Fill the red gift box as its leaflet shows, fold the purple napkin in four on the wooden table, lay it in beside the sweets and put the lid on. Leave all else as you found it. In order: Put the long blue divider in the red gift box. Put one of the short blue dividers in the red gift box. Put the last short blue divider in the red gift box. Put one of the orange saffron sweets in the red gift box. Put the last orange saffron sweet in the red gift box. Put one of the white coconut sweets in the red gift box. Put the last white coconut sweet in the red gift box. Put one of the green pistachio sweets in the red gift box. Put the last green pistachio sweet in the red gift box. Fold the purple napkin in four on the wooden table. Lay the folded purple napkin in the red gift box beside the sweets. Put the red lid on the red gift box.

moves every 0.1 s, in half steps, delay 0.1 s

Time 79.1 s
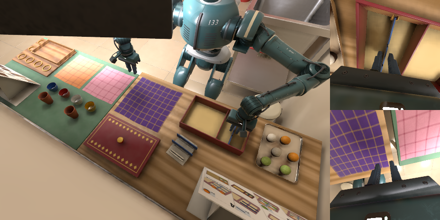C558 R443668418500600499414500550026e415622488 L572686336499600500413500550018e640629368

L484422496502492499505
L453442489502472499500
L421472480500450500497
L394496473500434500500
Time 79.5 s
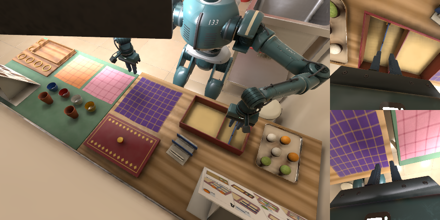C558 R443668418500600499414500550026e415622488 L563674334500600500405499532020e632628362

L378508468500426500500e386508448
L371512467498424499500
L371512467498424499500
L371512467498424501500
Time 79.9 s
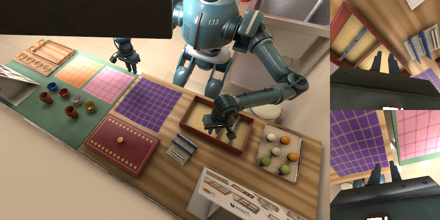C558 R443668418500600499414500550026e415622488 L536676326501600501403501477020e605630352

L375512466499424502500
L380512467498426501500
L396510473498436501500
L423508481496454501500
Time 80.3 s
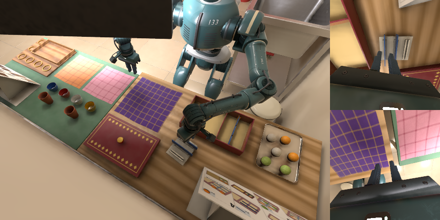C558 R443668418500600499414500550026e415622488 L511679320501600501427502431020e578630352

L452506485496470501500
L479502492
hold
L501500498
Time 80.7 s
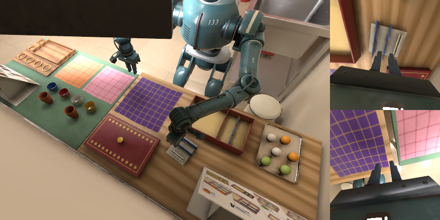C558 R443668418500600499414500550026e415622488 L505679318500600500437500422020e570630354

hold
hold
L501518498
L503534495
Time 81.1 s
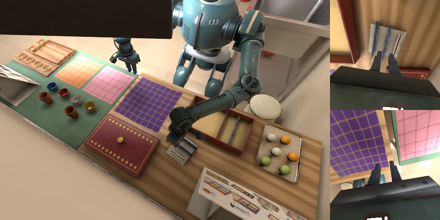C558 R443668418500600499414500550026e415622488 L505680318500600500437500422020e570631354

L501542498500502500500e502512501
L500538500
L500534500
L500532500
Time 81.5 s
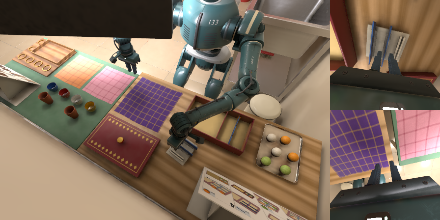C558 R443668418500600499414500550026e415622488 L505689317500600500436500423020e570633355

L500520500
hold
hold
L499500498500500500480
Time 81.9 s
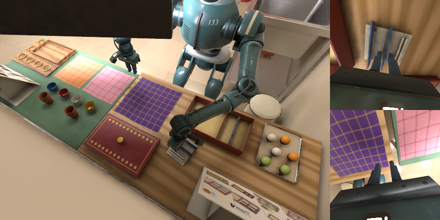C558 R443668418500600499414500550026e415622488 L505691317500600500436500423020e570635355

hold
L500498500
hold
hold
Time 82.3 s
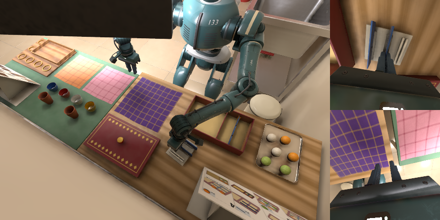C558 R443668418500600499414500550026e415622488 L505691317500600500436500423002e570635355

hold
hold
hold
hold
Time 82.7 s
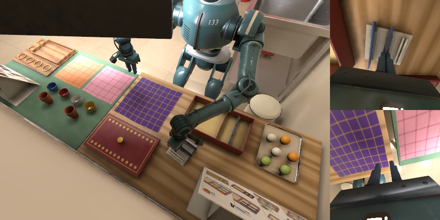C558 R443668418500600499414500550026e415622488 L505691317500600500436500423002e570635355

hold
hold
hold
L500484500
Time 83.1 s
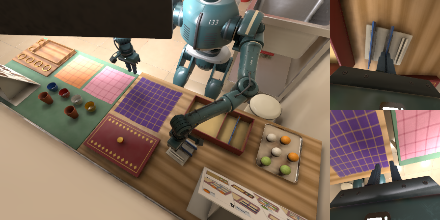C558 R443668418500600499414500550026e415622488 L505691317500600500436500423002e570635355

L500466500
L500446500
L504434501
L523424506
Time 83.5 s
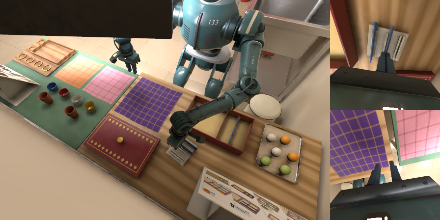C558 R443668418500600499414500550026e415622488 L506681317500600500436500423002e571630354

L548428513
L581458520502504499500e593488483
L607492524502508499500e619504487
L621512529502508499500e633512498
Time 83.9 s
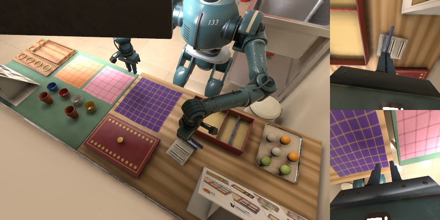C558 R443668418500600499414501550026e415622488 L521671321500600499434500425002e589628351

L624514530502508499500
L622514530502508499500
L621512529502508499500
L617514528504508499500
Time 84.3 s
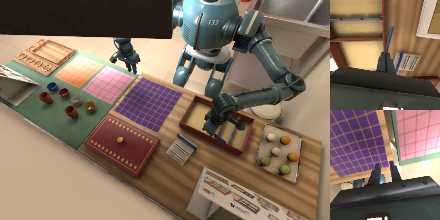C558 R443668418500600499414501550026e415622488 L547674328500600499430499429002e616630355

L606512525502506499500
L579510520502504499500
L552508514502504499500
L525504507
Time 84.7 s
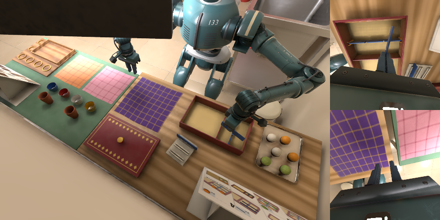C558 R443668418500600499414500550026e415622488 L565675332500600500427500431002e632629363

hold
L502500499
hold
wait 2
L499512498
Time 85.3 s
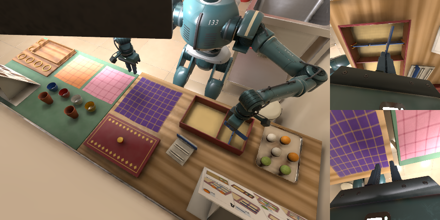C558 R443668418500600499414500550026e415622488 L566676333500600500427500432002e633629363

L499524496
L499528498
L500524500500498500500
L500514500500492500500
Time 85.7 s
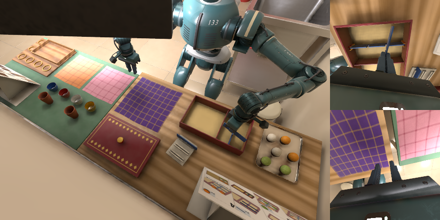C558 R443668418500600499414500550026e415622488 L566680332500600501427500431002e633631363

L499506498500484500500
L497502497500480500500
L497502497500480500500
L498502499500480500500
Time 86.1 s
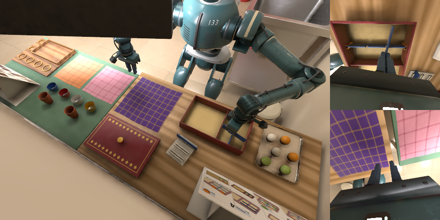C558 R443668418500600499414500550026e415622488 L565682332500600501436500423002e633631363

L498502499500480500500
L498502499500480500500
L499504498500482500500
L499510498e500498500
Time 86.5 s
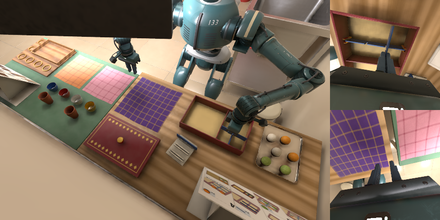C558 R443668418500600499414500550026e415622488 L565682331500600501448501415002e632632363

L498516499500496500500e500498500
L498518501
L499520502
L501524502
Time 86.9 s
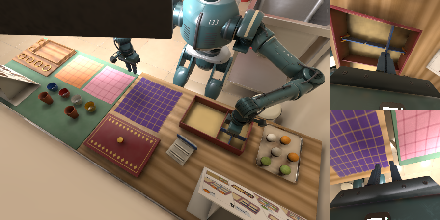C558 R443668418500600499414500550026e415622488 L565685331500600501451501413002e632632363

L500526500
L499526498
L500524500
L500514500
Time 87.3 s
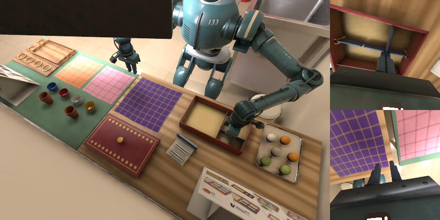C558 R443668418500600499414500550026e415622488 L565691331500600501451501413002e632634363

hold
hold
L500500500500500500500
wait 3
L500500500500500500516
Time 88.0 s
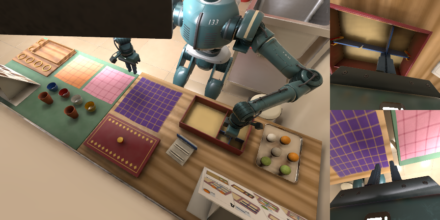C558 R443668418500600499414500550026e415622488 L565691331500600500451500413002e632634363

hold
hold
hold
L500494500
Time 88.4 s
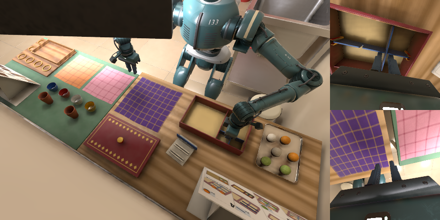C558 R443668418500600499414500550026e415622488 L565691331500600500451500413018e632634363

L500480500501500502500
L500458500
L500434500
L483426499500502500505
